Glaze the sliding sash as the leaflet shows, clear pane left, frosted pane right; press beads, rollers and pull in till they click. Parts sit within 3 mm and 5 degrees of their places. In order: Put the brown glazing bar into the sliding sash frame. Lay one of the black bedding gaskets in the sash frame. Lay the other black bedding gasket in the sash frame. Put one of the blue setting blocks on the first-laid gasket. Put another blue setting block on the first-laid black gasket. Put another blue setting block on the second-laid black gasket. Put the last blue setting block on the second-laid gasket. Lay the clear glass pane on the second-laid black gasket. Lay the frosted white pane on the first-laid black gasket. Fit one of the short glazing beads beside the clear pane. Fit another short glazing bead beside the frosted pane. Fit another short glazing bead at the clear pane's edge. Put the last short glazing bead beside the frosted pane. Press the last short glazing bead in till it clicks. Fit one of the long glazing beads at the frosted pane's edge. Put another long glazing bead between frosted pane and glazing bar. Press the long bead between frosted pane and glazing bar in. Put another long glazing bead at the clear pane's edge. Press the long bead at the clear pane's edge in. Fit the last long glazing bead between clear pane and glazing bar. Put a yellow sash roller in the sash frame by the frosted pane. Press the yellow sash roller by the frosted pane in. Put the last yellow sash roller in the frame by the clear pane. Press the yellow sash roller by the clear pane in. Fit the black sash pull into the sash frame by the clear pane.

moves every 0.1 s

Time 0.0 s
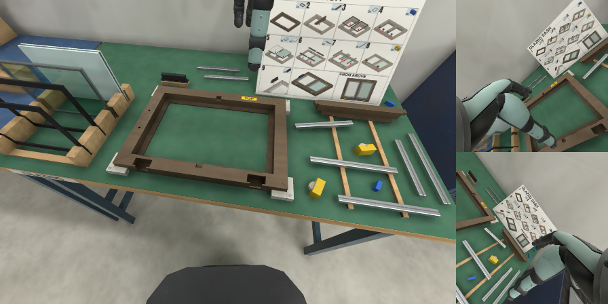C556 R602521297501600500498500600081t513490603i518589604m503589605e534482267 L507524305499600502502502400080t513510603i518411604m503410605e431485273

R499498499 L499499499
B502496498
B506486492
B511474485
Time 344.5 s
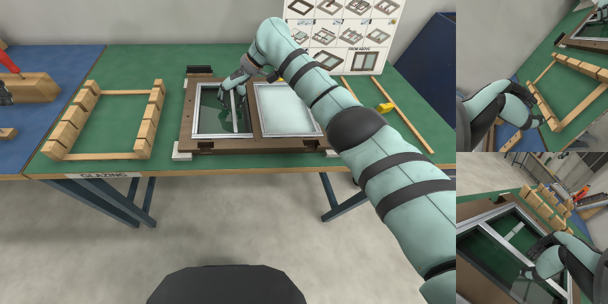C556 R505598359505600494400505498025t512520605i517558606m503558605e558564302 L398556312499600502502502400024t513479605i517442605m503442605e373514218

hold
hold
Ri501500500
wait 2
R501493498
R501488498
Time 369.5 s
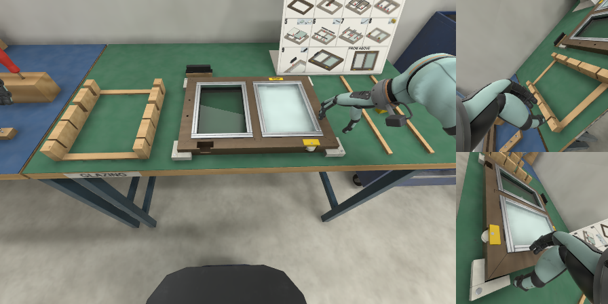C556 R574593336501600500433500574058t513504604i518574605m504575605e624569259 L398556312499600502502502400024t513479605i517442605m503442605e373514218

R518498507501518500500e502499495
R518497507501518500500e502499496
R518498508500518500500e502497498
R519499508500519499500e501496500
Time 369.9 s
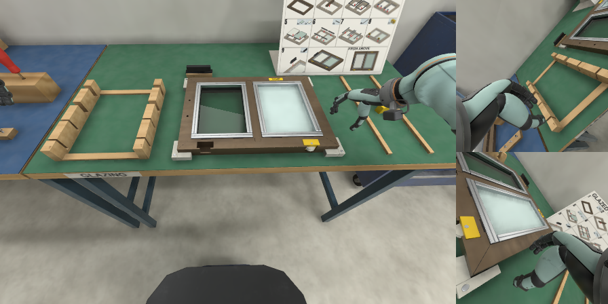C556 R583593340500600500459500591058t513504604i518574605m504575605e625568257 L398556312499600502502502400024t513479605i517442605m503442605e373514219

R519499509500518499500
R518498509500518499500
R518497508500518499500
R518498508501518500500
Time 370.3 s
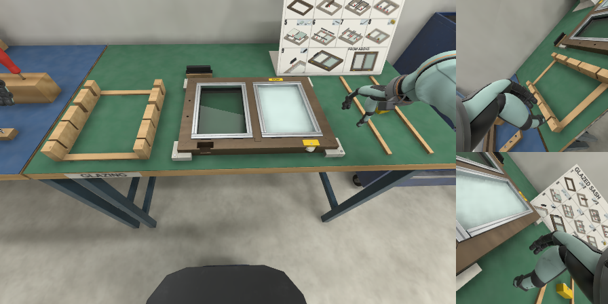C556 R591593345501600500487501599058t513504604i518574605m504575605e626566257 L398557312499600502502502400024t513479605i517442605m503442605e373514219

R517498508501519500500
R517499507500518500500
R518499507500518499500
R518498507500518499500
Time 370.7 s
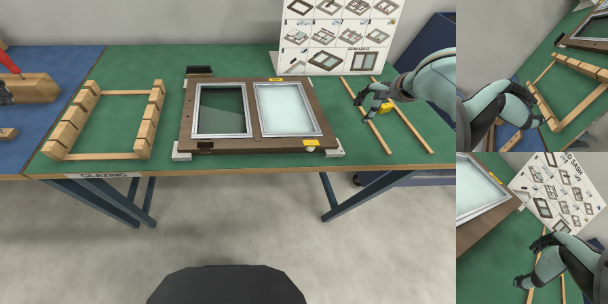C556 R599593348501600499515500599058t513504604i518574605m504575605e625565259 L398556312499600502502502400024t513479605i517442605m503442605e373514219

R517499508500518500500
R517499509501518500500
R518500508500519499500
R518499508500518499500
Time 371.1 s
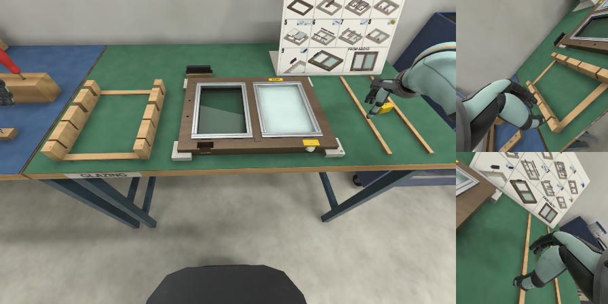C556 R607594353501600499542501591058t513504604i518574605m504575605e624564262 L398556312499600502502502400024t513479605i517442605m503442605e373514218

R517498507500518499500
R517497507500518499500
R518498508501518500500
R519499508501518500500
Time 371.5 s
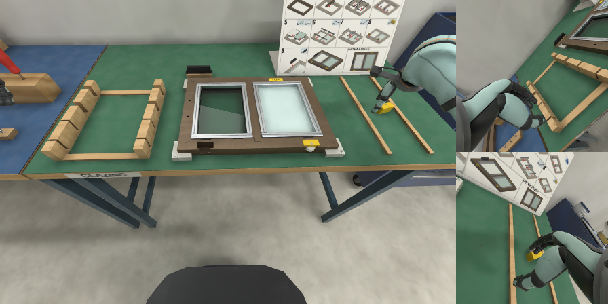C556 R615594357500600499566501575058t513504604i518574605m504575605e621564267 L398556312499600502502502400024t513479605i517442605m503442605e373514218

R519499507500518499500
R518499507500519499500
R517499508500519499500
R518499508500518499500
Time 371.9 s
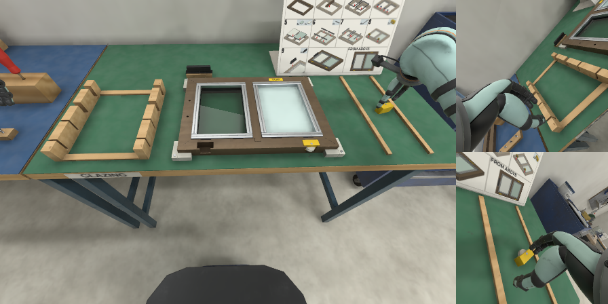C556 R623594361500600498585501553058t513504604i518574605m504575605e616563274 L398556312499600502502502400024t513479605i517442605m503442605e373514218

R517500507500517500500
R516502507501517500500
R513503506501514499500
R508504504500509499500
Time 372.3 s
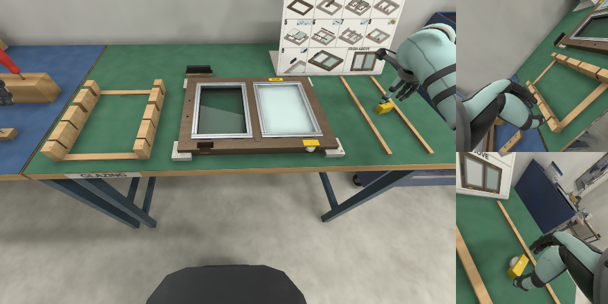C556 R629595364500600498595501533058t513504604i518574605m504575605e610563281 L398556312499600502502502400024t513479605i517442605m503442605e373514218

R504503501
hold
hold
hold
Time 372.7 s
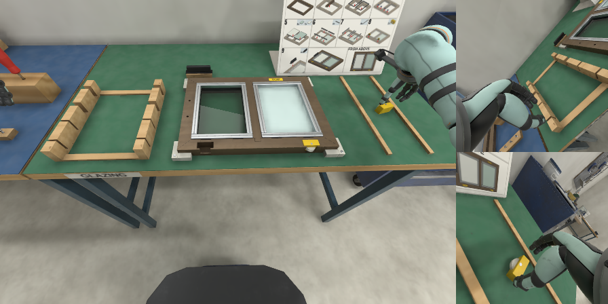C556 R630596364500600498595501531058t513504604i518574605m504575605e609563282 L398556312499600502502502400024t513479605i517442605m503442605e373514218

R498504497501501500500
R496509496501502500500
R497510497501501500500
R499508498501500500500t500504500i500497500m500497500
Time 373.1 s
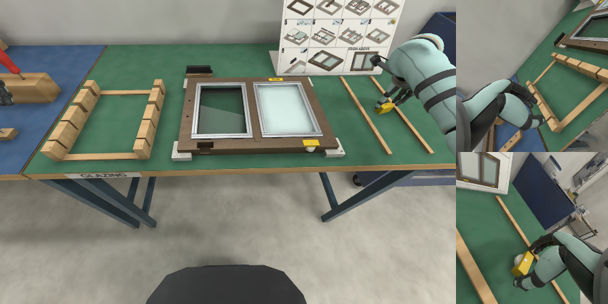C556 R629600364500600500596500529058t513504604i518574605m504574605e609565281 L398556312499600502502502400024t513479605i517442605m503442605e373514218

R499504498t500509500i500492500m500492500
R499500498499500500500t500513500i500488500m500488500
R500498499t500512500i500488500m500488500
Rt500510500i500488500m500488500
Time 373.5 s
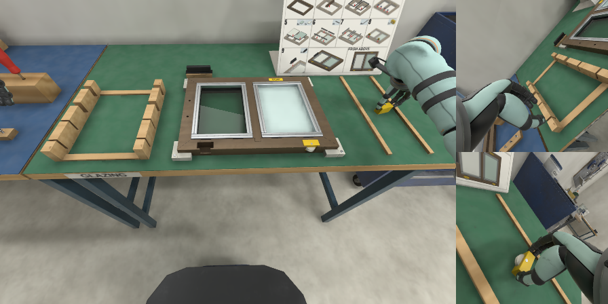C556 R629601364500600499596500529040t513512605i518565606m504565606e609565281 L398556312499600502502502400024t513479605i517442605m503442605e373514218

Rt500503500i500499500m500500499
Rt501511498i500497499m500500499
Rt501518496i500493498m500499498
Rt501517497i500491498m500496499
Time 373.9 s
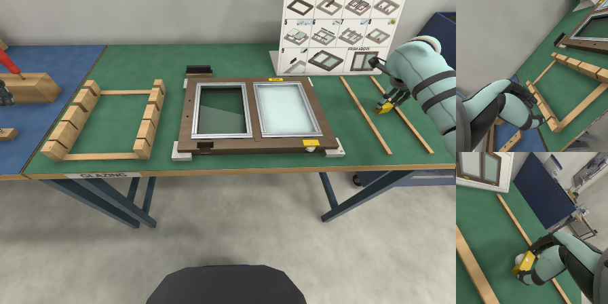C556 R629601364500600499596500529040t513514604i518566606m504566605e609565281 L398556312499600502502502400024t513479605i517442605m503442605e373514218

Rt501517497i500487498m500492499
Rt501516497
R500496498
R500487498i499488498m500493498
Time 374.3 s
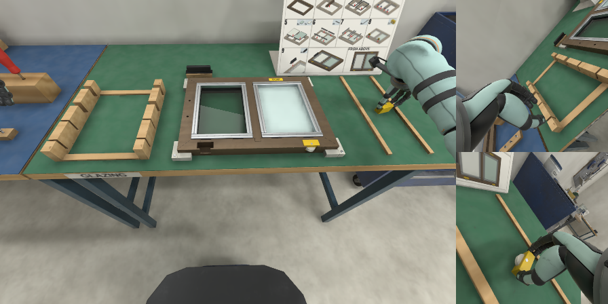C556 R629601364500600499596500529039t513514604i518565606m504565606e609565281 L398556312499600502502502400024t513479605i517442605m503442605e373514218

R500476499500499500500
R498466500500495500500
R493464498500489500500
R484473494500485500500
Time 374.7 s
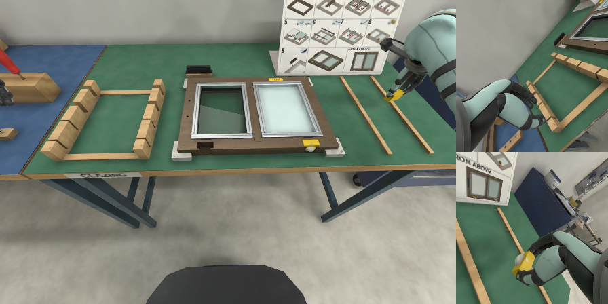C556 R627587363500600499591500540039t513514604i518565605m503565605e611561281 L398556312499600502502502400024t513479605i517442605m503442605e373514218

R476485491500483500500
R471492489500482500500
R469495489499481500500
R468496489499481501500
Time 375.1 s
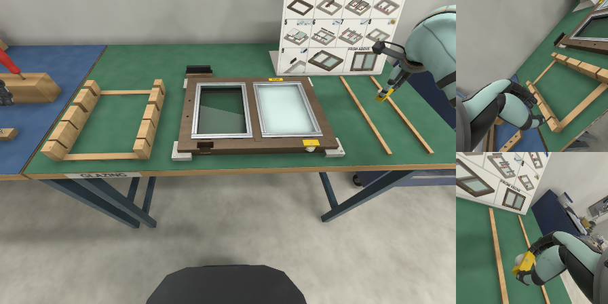C556 R614584359502600499577499564039t513514604i518565605m503565605e615562275 L398556312499600502502502400024t513479605i517442605m503442605e373514218

R468496489500481501500
R467498488500481501500
R466500488499481501500
R466500489499481501500
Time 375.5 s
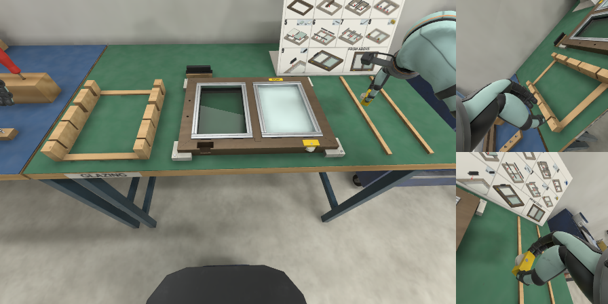C556 R599583354502600499555499584039t513514604i518565605m503565605e618563271 L398556312499600502502502400024t513479605i517442605m503442605e373514218

R466499488500481501500
R465498488500481501500
R463499489499481501500
R464499489499481501500
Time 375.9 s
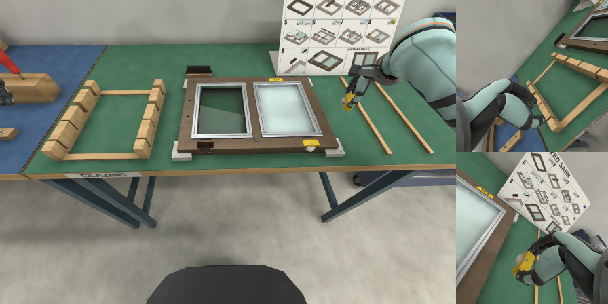C556 R585583350502600500532500595039t513514604i518565605m503565605e618565270 L398556312499600502502502400024t513479605i517442605m503442605e373514218

R465499490500481501500
R466500489500481501500
R466500488500481501500
R466499490500481500500
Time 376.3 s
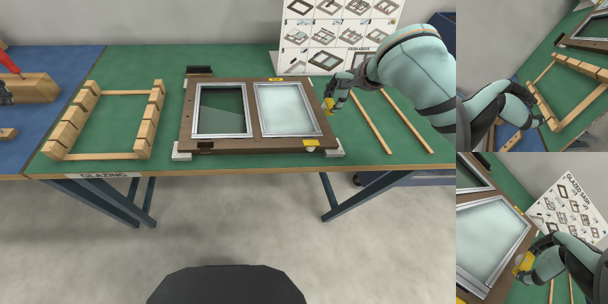C556 R568584345502600501499499600039t513514604i518565605m503565605e617567271 L398556312499600502502502400024t513479605i517442605m503442605e373514218

R465499492499481500500
R466500491499482501500
R467500489499482501500e488510510
R469499488498481501500e487510510
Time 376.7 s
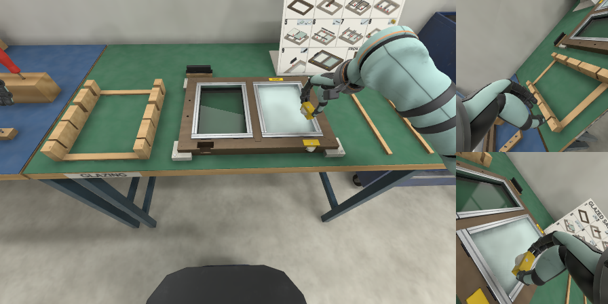C556 R553584341502600499471501596039t513514604i518565605m503565605e613570276 L398556312499600502502502400024t513479605i517442605m503442605e373514218

R468499487498481501500
R468498489498481501500
R468498490498481500500
R467499492498482500500
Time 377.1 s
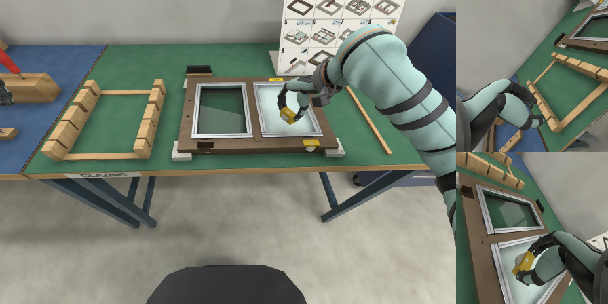C556 R539584337503600497445504583039t513514604i518565605m503565605e607572281 L398556312499600502502502400024t513479605i517442605m503442605e373514218

R467499492498482501500
R467498490497482501500e477505515
R466497488497481500500
R465498488498481500500
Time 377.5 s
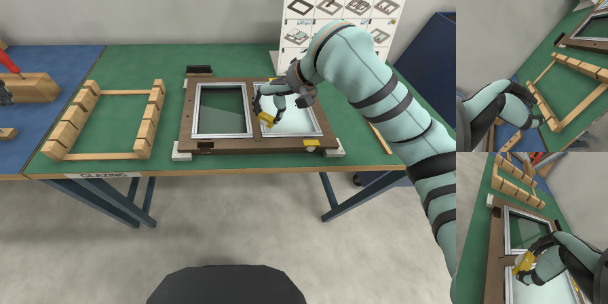C556 R523584333504600494423507564039t513514604i518565605m503565605e597573288 L398556312499600502502502400024t513479605i517442605m503442605e373514218

R465499488498482501500
R466499489498482501500
R467498491498481501500e470503513
R466498492498481501500e467503512
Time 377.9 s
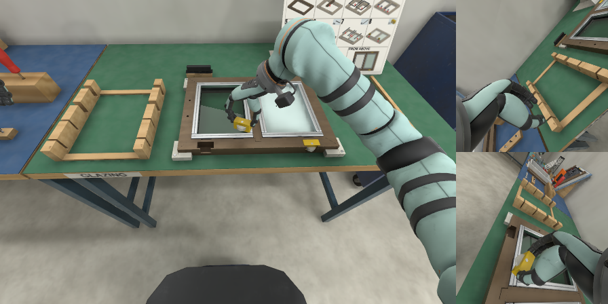C556 R508584329505599491408508539039t513514604i518565605m503565605e585573294 L398556312499600502502502400024t513479605i517442605m503442605e373514218

R466499492498482500500e466500511
R466501491498482500500
R467504489498482501500
R469507489498483501500
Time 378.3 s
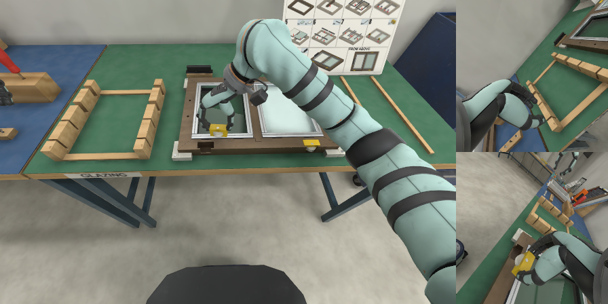C556 R493586325508599489401509511039t513514604i518565605m503565605e571573298 L398556312499600502502502400024t513479605i517442605m503442605e373514218

R472509490499484501500
R482512492499489501500
R492513495500495500500
R499508497
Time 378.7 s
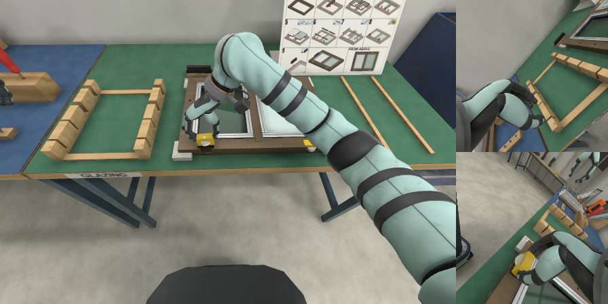C556 R486591323510599489400509497039t513514604i518565605m503565605e562575298 L398556312499600502502502400024t513479605i517442605m503442605e373514218

R501501498500500501500
hold
hold
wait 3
R502498500
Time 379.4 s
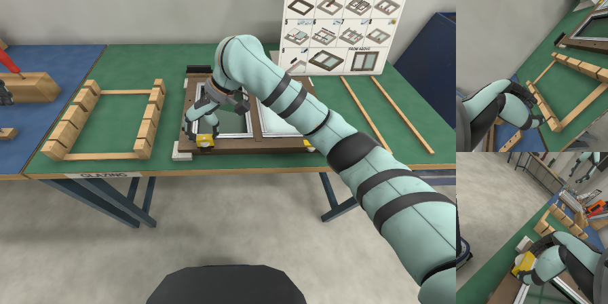C556 R485592323509599489400508497039t513514604i518565605m503565605e562576298 L398556312499600502502502400024t513479605i517442605m503442605e373514218

hold
hold
hold
R500500499
hold
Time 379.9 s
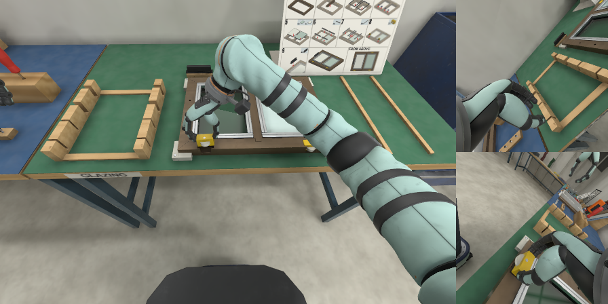C556 R486592323509599489400508497039t513514604i518565605m503565605e562576298 L398556312499600502502502400024t513479605i517442605m503442605e373514218

R500501499499499500500
R500502499500499500500
R500501499502500501500
R499499499504500503500
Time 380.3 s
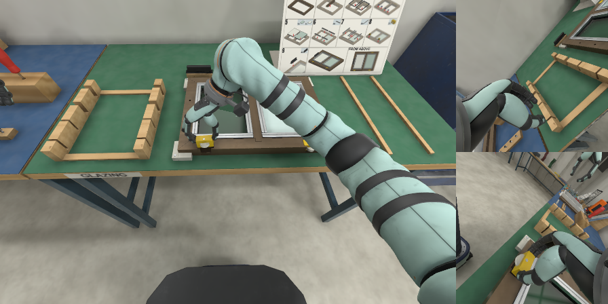C556 R485593323508599490400508497039t513514604i518565605m503565605e562577297 L398556312499600502502502400024t513479605i517442605m503442605e373514218

R500498499504500503500
R502499498504500503500
R502500497504500503500t500517497
R502500497504500503500e501511495
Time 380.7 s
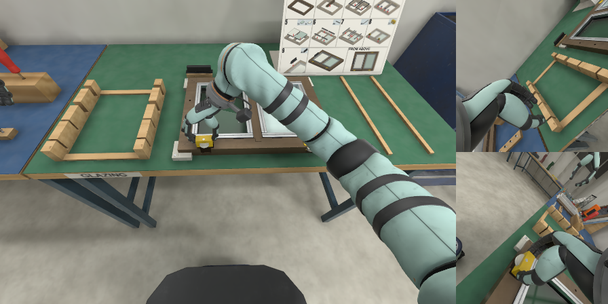C556 R485593323504600496400504497039t513513604i518564605m503565605e563580296 L398556312499600502502502400024t513479605i517442605m503442605e373514218

R502500498503500504500
R502500498503500503500
R502502497
R502503497501499501500
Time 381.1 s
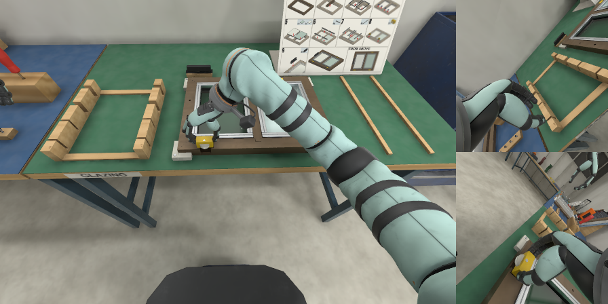C556 R485594322500600501400500497039t512513604i517564605m503565605e564583294 L398556312499600502502502400024t513479605i517442605m503442605e373514218

hold
R501499499500500500500
hold
hold
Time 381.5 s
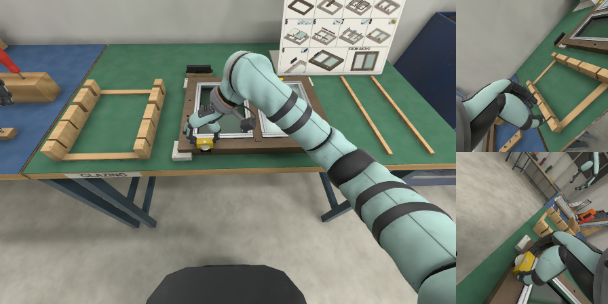C556 R485595322500600501400500496039t512513604i517564605m503565605e565584294 L398556312499600502502502400024t513479605i517442605m503442605e373514218

R501501500499500500500
R501503500
R501503499499500500500
R501502499t500513498i500492499m500496499
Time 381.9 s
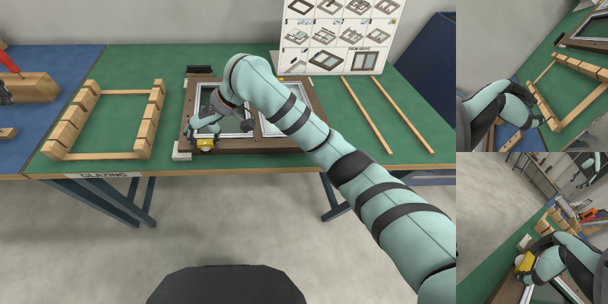C556 R486596322500600499400500496039t512513604i518564605m503565605e565585293 L398556312499600502502502400024t513479605i517442605m503442605e373514218

R501501499t500504500i500497500m500498500
R501499498502500500500t500499500i500501500m500501500
Rt500499500i500501500m500501500
R501497499t500499500i500502500m500502500
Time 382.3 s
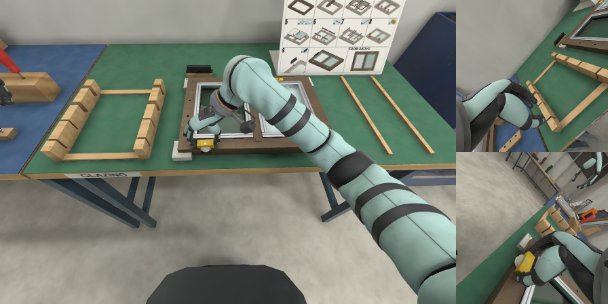C556 R485597322500600501400500496043t512511605i518566606m503566605e565585293 L398556312499600502502502400024t513479605i517442605m503442605e373514218

R501494500t500498500i500502500m500502500
R501489499t500495500i500506500m500505500
R501487499
R499489499t501497500
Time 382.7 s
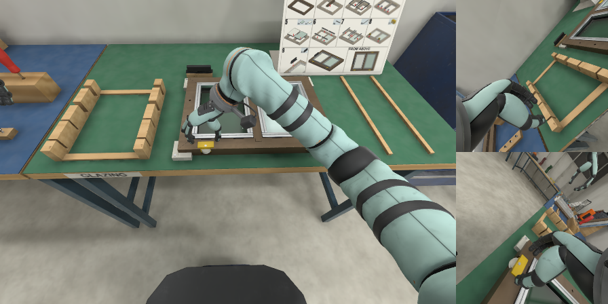C556 R485593322500600501400500496052t512507605i518571606m503571605e565583294 L398556312499600502502502400024t513479605i517442605m503442605e373514218

R493493499
R487496499t501500500
R484499500
R485501500
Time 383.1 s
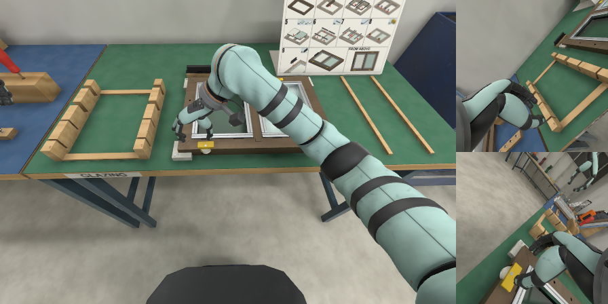C556 R479592322500600501400500496053t513507605i518572606m503571605e560581296 L398556312499600502502502400024t513479605i517442605m503442605e373514218

R491504499
R498507498
R501508498
R501508498e497510495
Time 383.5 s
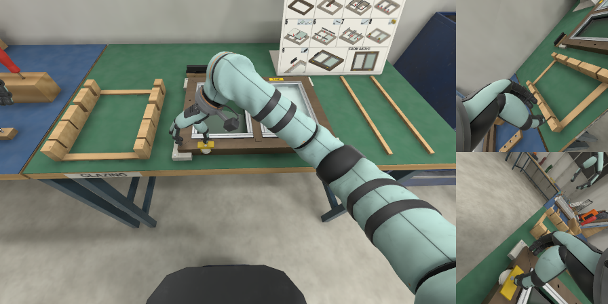C556 R478596322500600501400500496053t513507605i518572606m503571605e558583295 L398556312499600502502502400024t513479605i517442605m503442605e373514218

R501507498
R501506498
hold
Rt501501500
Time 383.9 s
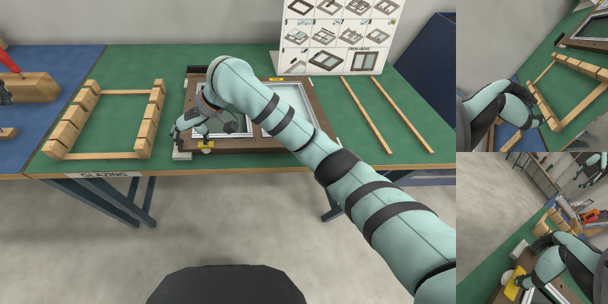C556 R478597322501600501400501496053t511506604i518572606m503571605e558584294 L398556312499600502502502400024t513479605i517442605m503442605e373514219

R502498500
R502492500
R501487500
R501486499
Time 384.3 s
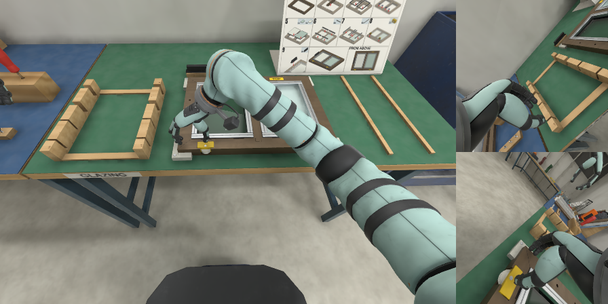C556 R478594322500600501400500496052t513507604i518572606m503571605e558582295 L398556312499600502502502400024t513479605i517442605m503442605e373514218

R501490499
hold
hold
hold
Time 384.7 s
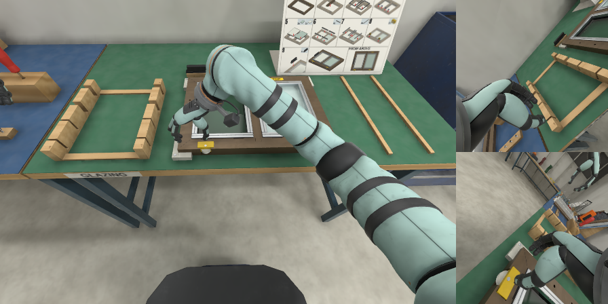C556 R478593322500600501400500496052t513507604i518572606m503571605e558581296 L398556312499600502502502400024t513479605i517442605m503442605e373514218

R512495499
R525491498
R537488496
R546485495e536498496
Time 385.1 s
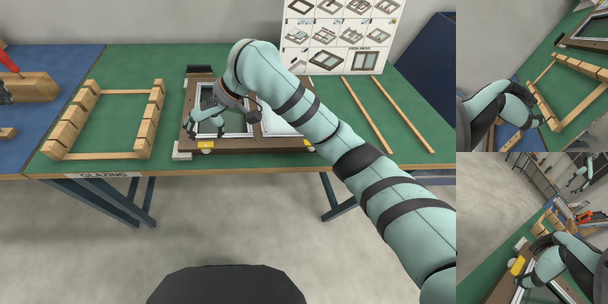C556 R487590322500600501400500497052t513507604i518572606m503571605e567581295 L398556312500600502502502400024t513479605i517442605m503442605e373514218

R552485494
R553485494
R552484495499503500500
R552483496499505500500e542490487
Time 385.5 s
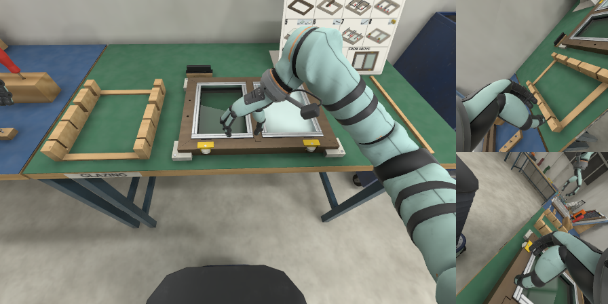C556 R510583320499600502400499499052t513507604i518572606m503571605e586578291 L398556312499600502502502400024t513479605i517442605m503442605e373514218

R552483496499508499500e540490484
R551483496499511499500e540488481
R552484497499512499500e540487477
R553484498499513500500e539487474
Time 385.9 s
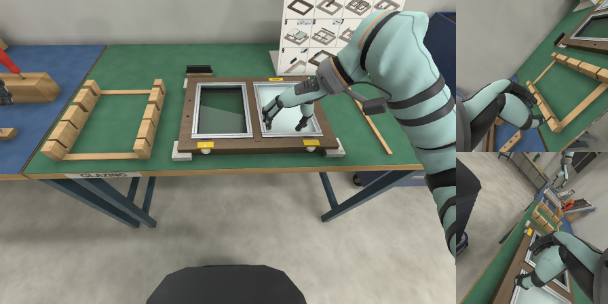C556 R535576318499600501401499516052t513507604i518572606m503571605e604574282 L398556312500600502502502400024t513479605i517442605m503442605e373514218

R553484497499514500500e537486471
R553485495499514499500e534486469
R553484494500514499500e531485467
R552484495500514499500e527485466
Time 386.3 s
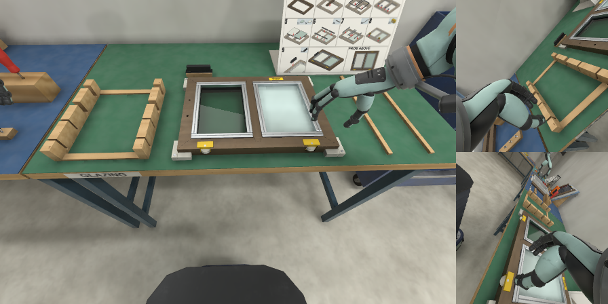C556 R558569316499600502407499537052t513507604i518572606m503571605e619567268 L398556312499600502502502400024t513479605i517442605m503442605e373514218

R551485496499514499500e523485468
R550485497499514499500e519486470
R551484499500514499500e515486473
R552483500500514499500e512486475
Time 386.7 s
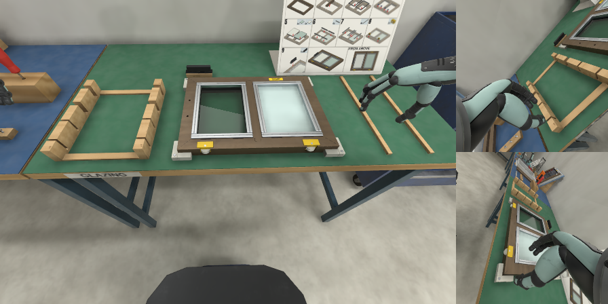C556 R580563315500600501417499556052t513507604i518572606m503571605e628562254 L398556312499600502502502400024t513479605i517442605m503442605e373514218

R548485498499513500500e510488477
R542487497500511499500e507490483
R531490498500508499500e504493490
R520493499499506499500e502495495
